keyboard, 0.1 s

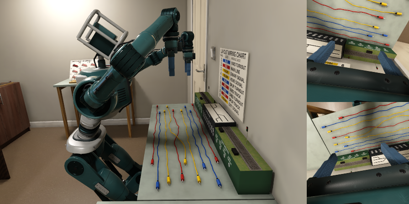R 68 131 849, 0 100 0, 5 0 100, 110. L 200 208 1259, 0 100 0, 5 0 100, 110. Base. Camera 508, -2 30 95, 100 5 0

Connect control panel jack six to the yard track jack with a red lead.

B 10 6 0.0
